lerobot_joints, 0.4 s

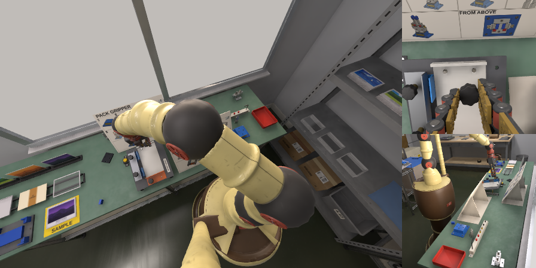R joints -52 4 51 77 -9 40 -138, 418 461 200, 16 5 -99, 28 -96 0, 26. Torso joints 255. Base. Camera 40 189 948, 47 -7 -88, -13 -99 1
{"j1.pos": -52.5, "j2.pos": 4.4, "j3.pos": 50.7, "j4.pos": 77.1, "j5.pos": -8.8, "j6.pos": 40.1, "j7.pos": -137.6, "grip.pos": 20, "t1.pos": 255.5, "forward.pos": 0.0, "left.pos": 0.0, "turn_left.pos": 0.0}

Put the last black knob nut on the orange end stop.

{"j1.pos": -57.8, "j2.pos": -4.4, "j3.pos": 54.0, "j4.pos": 87.7, "j5.pos": -12.3, "j6.pos": 35.1, "j7.pos": -146.9, "grip.pos": 13, "t1.pos": 255.5, "forward.pos": 0.1, "left.pos": -0.1, "turn_left.pos": 0.0}
